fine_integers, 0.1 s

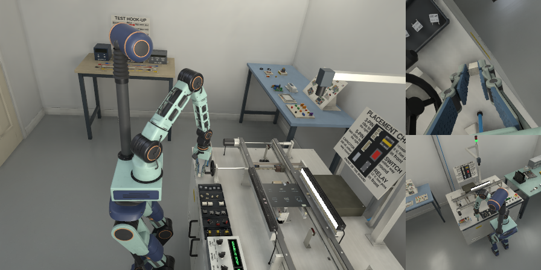R 320 246 5, 0 0 -100, -93 38 0, 19. Base. Camera 118 -1007 1066, 13 84 -53, 99 -10 9
32042,24551,487,-17516,26056,-9,1880,0,0,0

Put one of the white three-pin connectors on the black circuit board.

32102,24552,489,-13109,28528,3,1314,-13,-3,0
